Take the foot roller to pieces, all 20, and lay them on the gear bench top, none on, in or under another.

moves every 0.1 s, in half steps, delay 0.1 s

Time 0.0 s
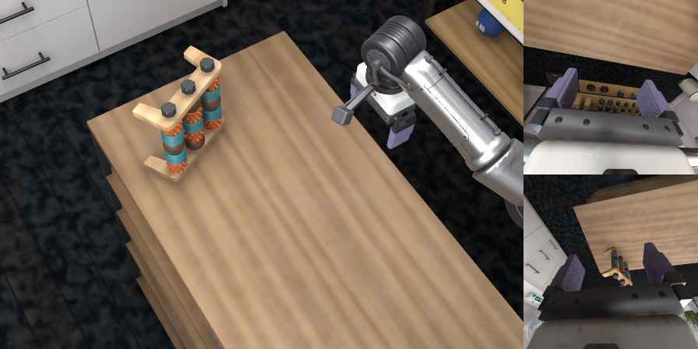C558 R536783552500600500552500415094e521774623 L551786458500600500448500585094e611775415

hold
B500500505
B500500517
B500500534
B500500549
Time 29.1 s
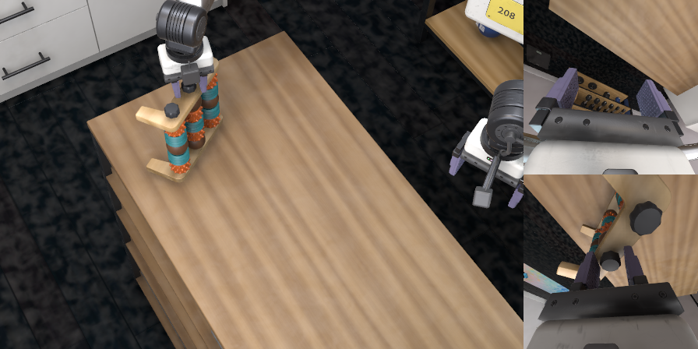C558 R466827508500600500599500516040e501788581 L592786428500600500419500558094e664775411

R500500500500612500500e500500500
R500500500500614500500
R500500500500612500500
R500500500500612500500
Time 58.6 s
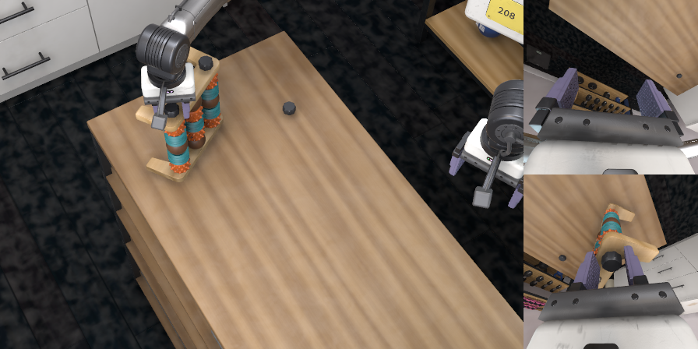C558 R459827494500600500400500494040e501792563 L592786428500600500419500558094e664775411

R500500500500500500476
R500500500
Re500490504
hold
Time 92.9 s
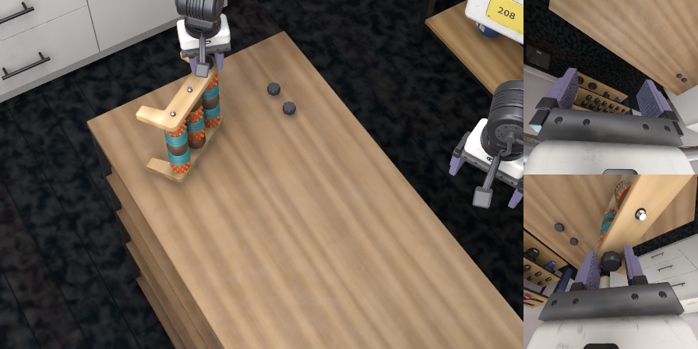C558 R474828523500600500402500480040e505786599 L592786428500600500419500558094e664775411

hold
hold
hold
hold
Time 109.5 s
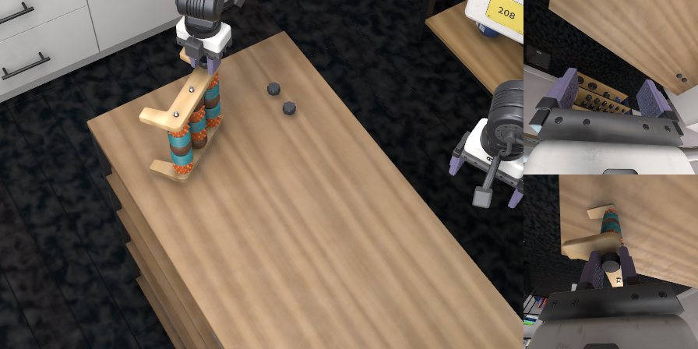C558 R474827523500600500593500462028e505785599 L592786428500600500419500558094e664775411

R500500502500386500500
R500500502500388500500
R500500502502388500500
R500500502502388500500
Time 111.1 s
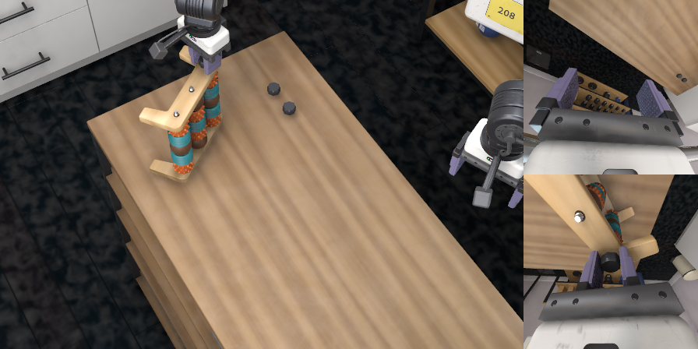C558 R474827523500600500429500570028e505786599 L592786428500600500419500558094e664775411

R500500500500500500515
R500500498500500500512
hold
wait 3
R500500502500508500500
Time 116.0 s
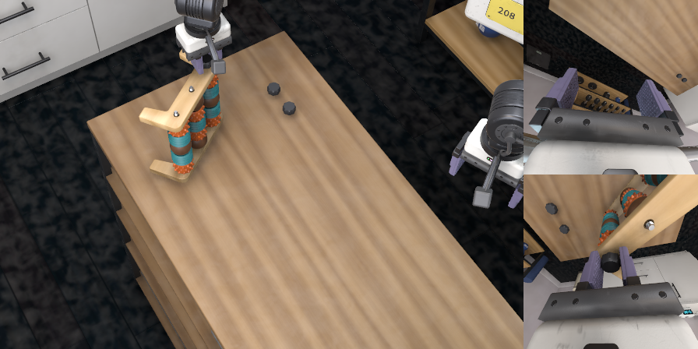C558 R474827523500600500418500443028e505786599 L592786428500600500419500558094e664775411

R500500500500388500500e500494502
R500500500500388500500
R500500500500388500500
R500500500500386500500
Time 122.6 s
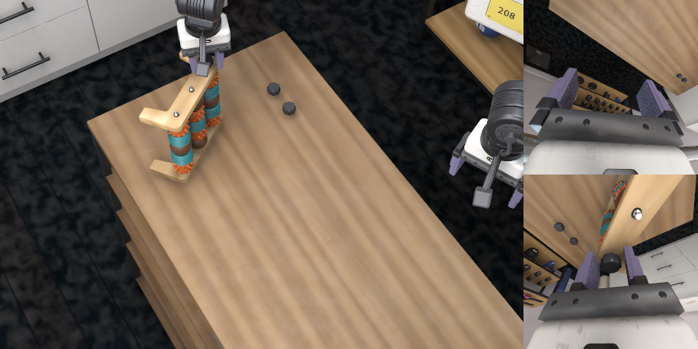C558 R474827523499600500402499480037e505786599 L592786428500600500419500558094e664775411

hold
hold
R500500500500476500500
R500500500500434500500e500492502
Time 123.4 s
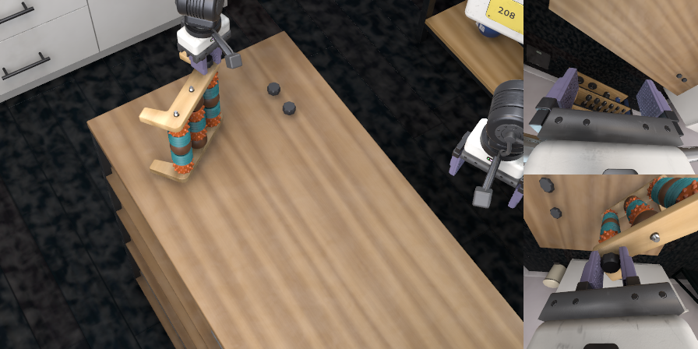C558 R474827523500600500439500420028e505785599 L592786428500600500419500558094e664774411

R500500500500388500500
R500500500500388500500
R500500500500388500500
R500500500502388500500e498494498
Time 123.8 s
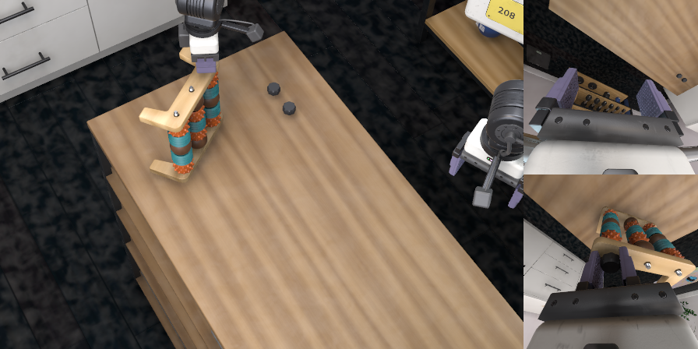C558 R474827523500600500516500401028e505786599 L592786428500600500419500558094e664775411

R500500500502386500500
R500500500500386500500
R500500500502388500500
R500500500502388500500
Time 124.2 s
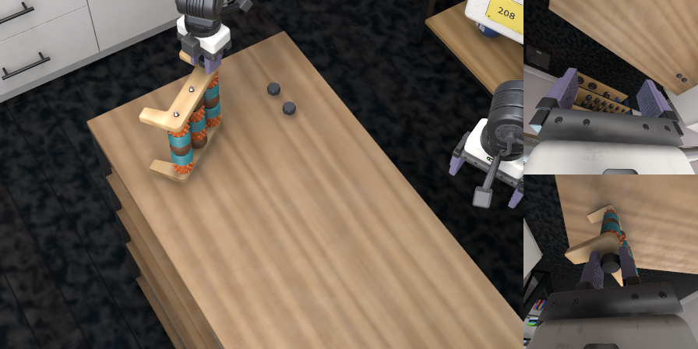C558 R474827523500600500583500444028e505785599 L592786428500600500419500558094e664775411

R500500500500388500500
R500500500500388500500
R500500498502388500500
R500500498500388500500e498492498
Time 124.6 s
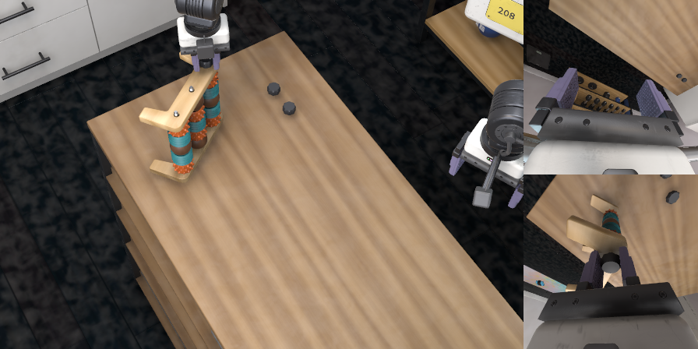C558 R474827523500600500598500522028e505786599 L592786428500600500419500558094e664775411

R500500500500386500500
R500500500500386500500
R500500500500388500500
R500500500500388500500
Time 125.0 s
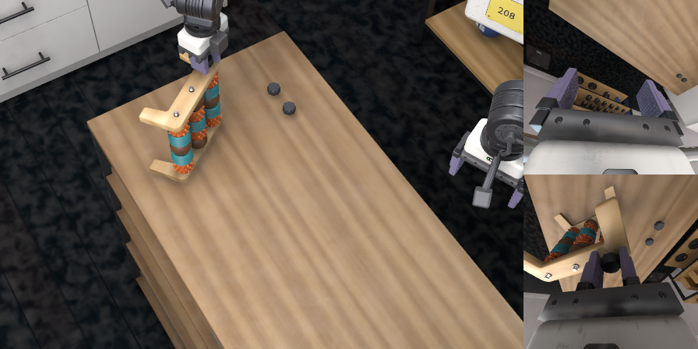C558 R474827523500600500550500586028e505785599 L592786428500600500419500558094e664775411

R500500500500388500500
R500500500500388500500
R500500500500388500500
R500500500500388500500
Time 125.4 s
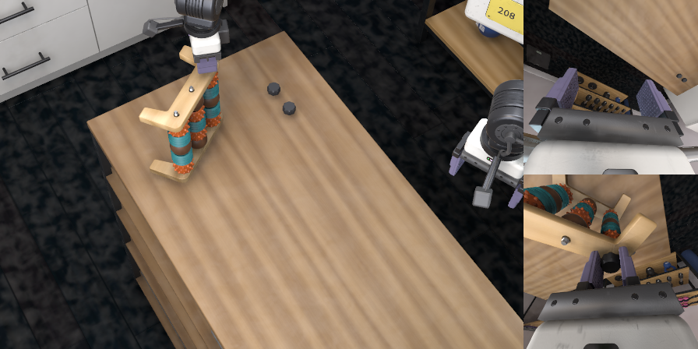C558 R474827523500600500472500596028e505785599 L592786428500600500419500558094e664775411

R500498500500412500500
R500494500500456500500
R500492500
hold
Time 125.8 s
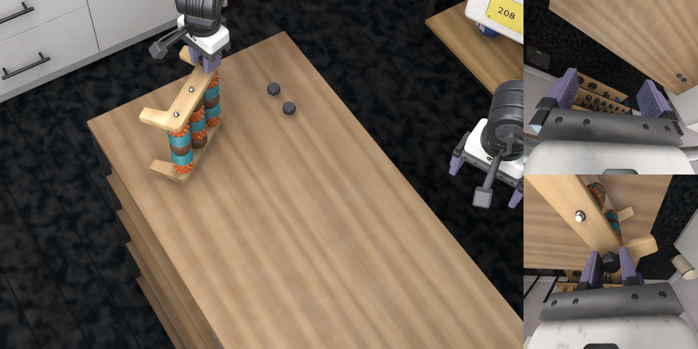C558 R474826523500600500429500570028e505786599 L592786428500600500419500558094e664775411

R500498500500500500500
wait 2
R500474500500510500500e498484500
R504450504500520500500e500480502
R512454519500530500500
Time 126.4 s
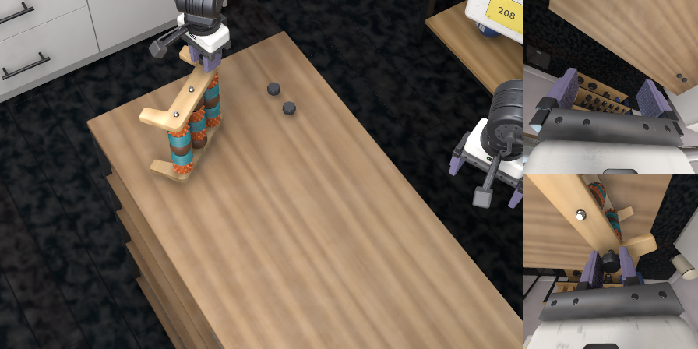C558 R474824523500600500431500572028e505784598 L592786428500600500419500558094e664775411

R527482536500536500500
R541520554500540500500
R549552565500540500500
R550572567500540498500
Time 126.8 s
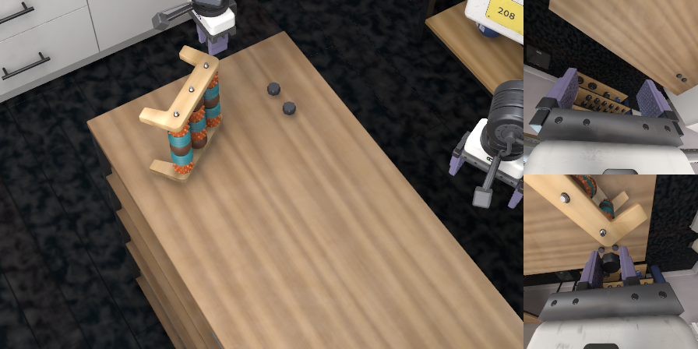C558 R479819530499600500450500587028e508782606 L592786428500600500419500558094e664775411

R549578565500538498500
R545582560500538500500
R543584558500538500500
R543584558498534500500
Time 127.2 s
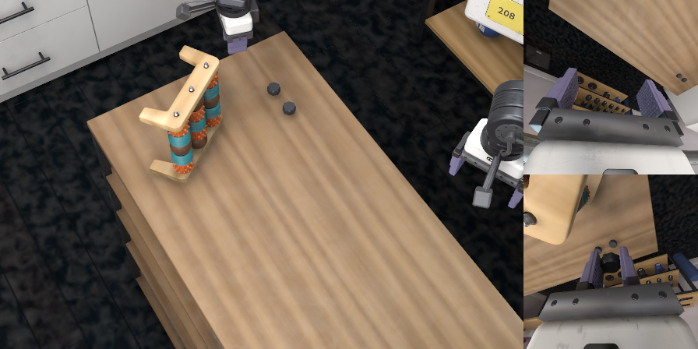C558 R489836543500600500477499597028e515781620 L592786428500600500419500558094e664775411

R541584558498526500500
R539588554500514500500
R534588545
R522576528
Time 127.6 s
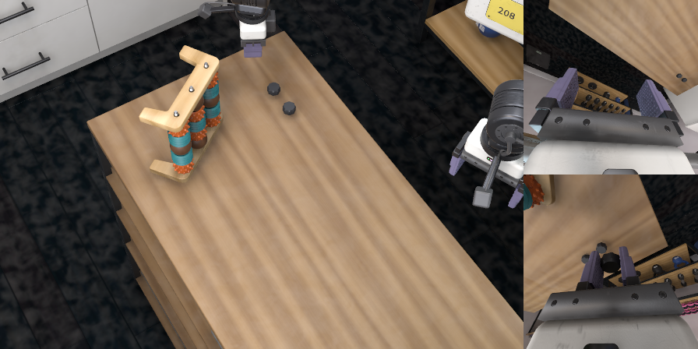C558 R498854555500600500496500600028e521778628 L592786428500600500419500558094e664775411

R509558513
R502532504
hold
hold
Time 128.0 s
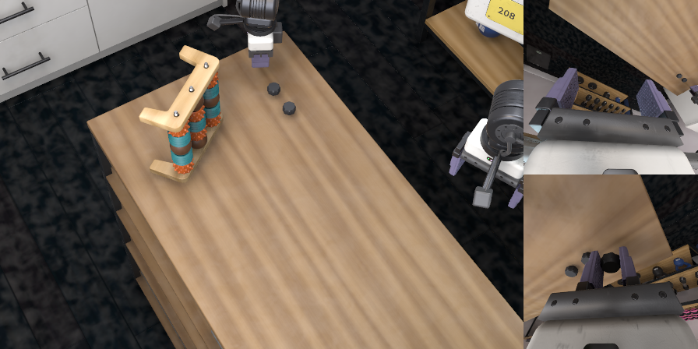C558 R501866559500600500496500600028e520779627 L592786428500600500419500558094e664775411

hold
hold
R500518498
R500536500
R500550500
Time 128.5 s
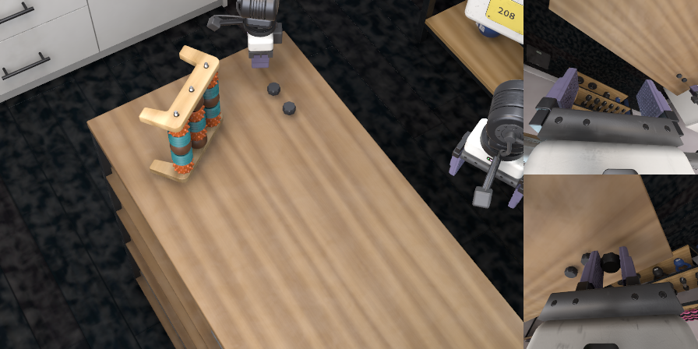C558 R501868559500600500496500600028e520779627 L592786428500600500419500558094e664775411

R500550500
R500540500
R500524500
R500512500
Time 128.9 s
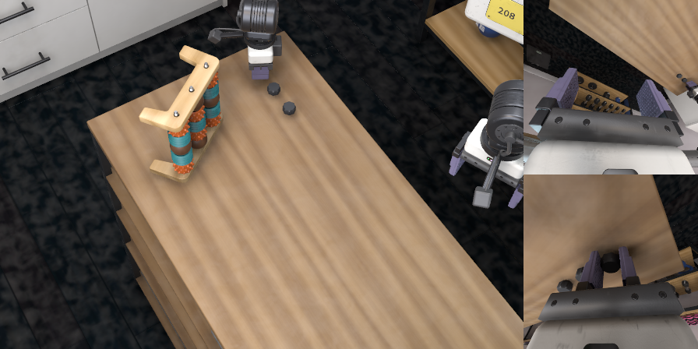C558 R501877559500600500496500600028e517783623 L592786428500600500419500558094e664775411

hold
hold
R500502500500500500515
R500502500500500500513
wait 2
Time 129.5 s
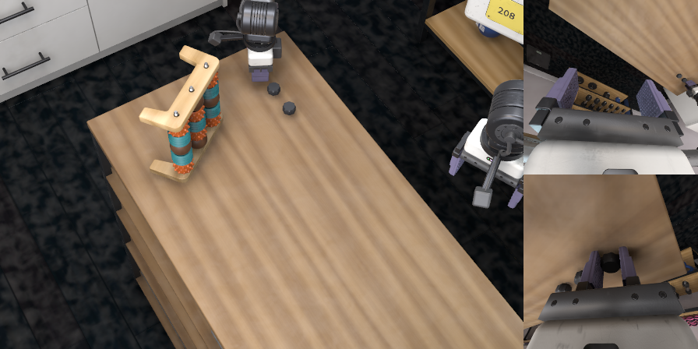C558 R501879559500600500496500600028e517783622 L592786428500600500419500558094e664775411

hold
hold
hold
hold
R500472500
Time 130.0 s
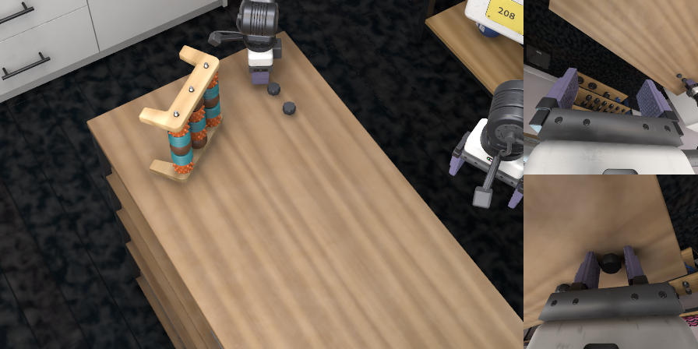C558 R501879559500600500496500600041e516783622 L592786428500600500419500558094e664775411

R500444500500502500515
R499424494500510500500
R497420484500518500500
R496428474500526500500
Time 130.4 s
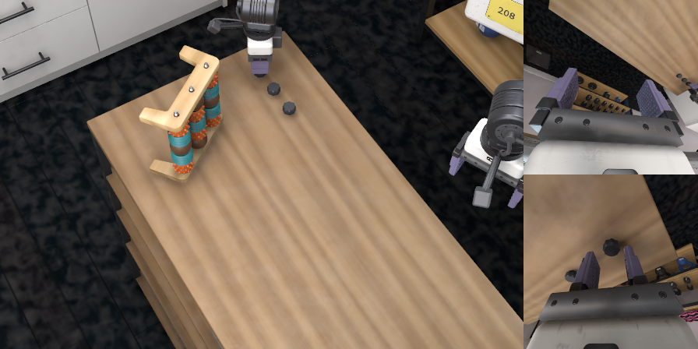C558 R501867558500600500501500600044e519780626 L592786428500600500419500558094e664775411

R495442467500534500500
R495452465500538500500
R495454465500538500500
R495454465500538500500
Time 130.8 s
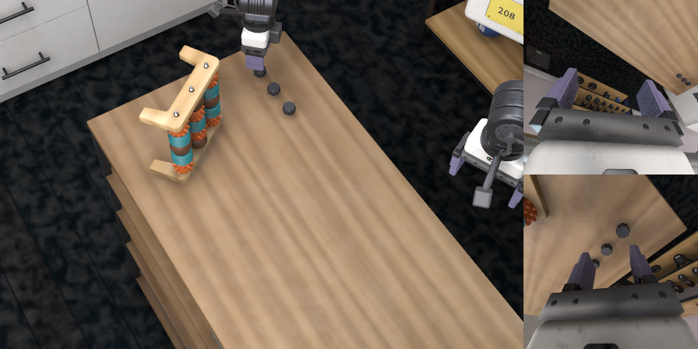C558 R500855552499600500525500597056e519779626 L592786428500600500419500558094e664775411

R495454465500538498500
R495454465500538498500
R495454465500538500500
R495454465500538500500
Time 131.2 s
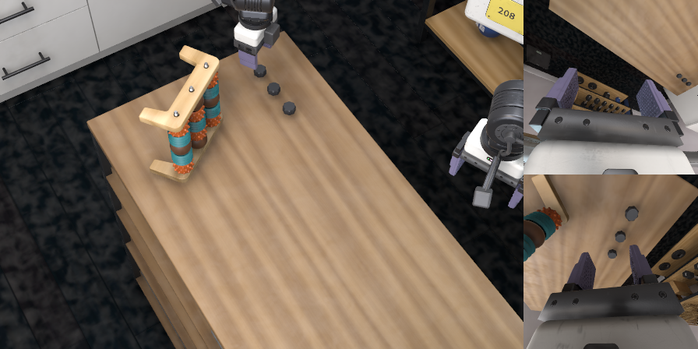C558 R499845545500600500551500586056e517780623 L592786428500600500419500558094e664775411

R495454465500538500500
R493456465500538500500
R493456465500538500500
R491460465500536500500
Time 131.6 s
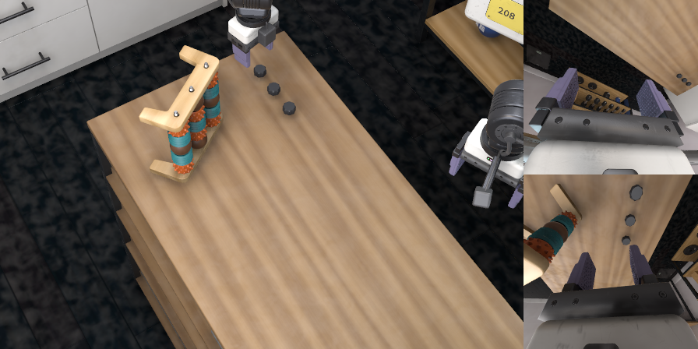C558 R498835537500600500573500569056e514782618 L592786428500600500419500558094e664775411

R487462467500538500500
R485466467500538500500e483498466 Le500500502
R481468468500538500500
R477470468500538500500
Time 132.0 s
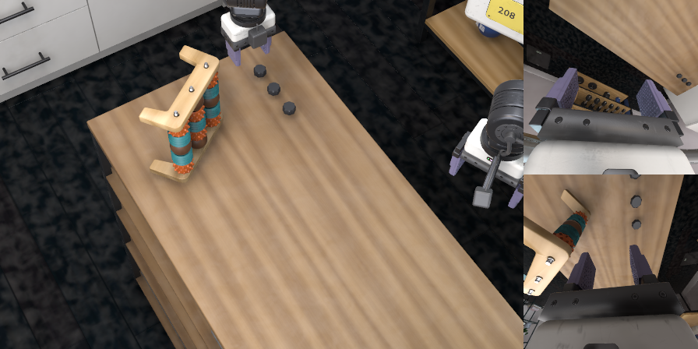C558 R495827530500600500589500546056e510783611 L592786428500600500419500558094e664775411

R477476468500538500500
R473478467500536500500
R469480469500536500500
R465484469500538500500
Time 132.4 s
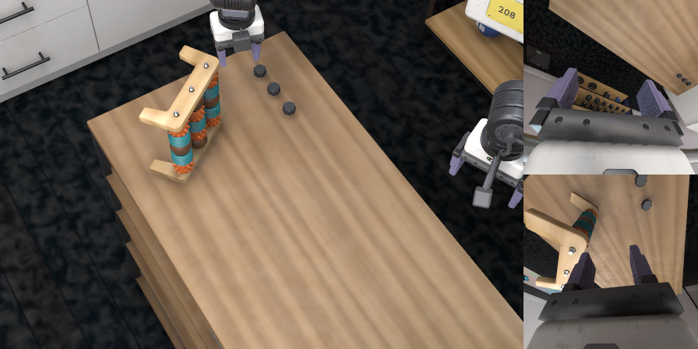C558 R490822524500600500598500520056e507783604 L592786428500600500419500558094e664775411

R463488469500538502500
R460490470500538502500
R458492472500538500500e489496465
R454496472500538500500
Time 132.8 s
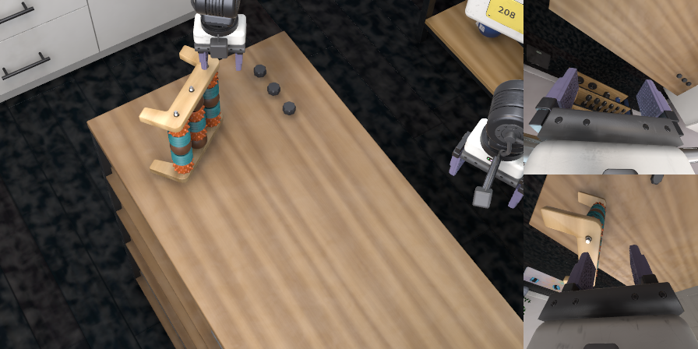C558 R482820517500600500600500492056e504784596 L592786428500600500419500558094e664775411

R450498472500538502500
R450500470500538502500
R454500472500534500500
R464500479500526500500
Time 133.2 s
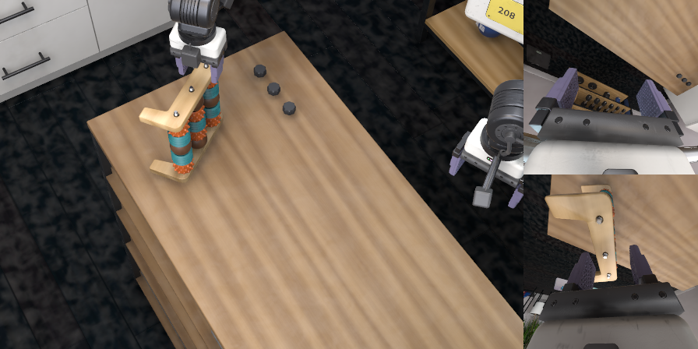C558 R471819511500600500594500465056e502784587 L592786428500600500419500558094e664775411

R475500488500518500500
R486500495500510502500
R494500497
hold
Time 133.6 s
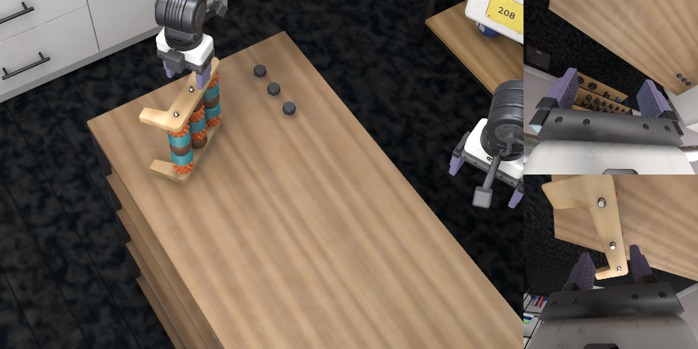C558 R467819509500600500589500454056e501784582 L592786428500600500419500558094e664775411

R500500498500500500500
hold
hold
hold
R502514500500496500500
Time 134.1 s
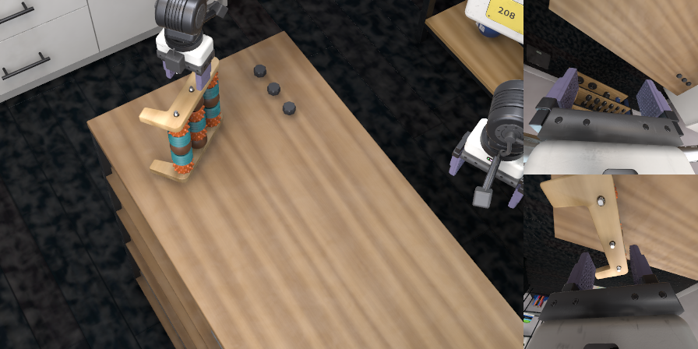C558 R467819508500600500589500454056e501784582 L592786428500600500419500558094e664775411

R504530500500494500500
R506544501500494500500
R504546500500496500500
R502542500
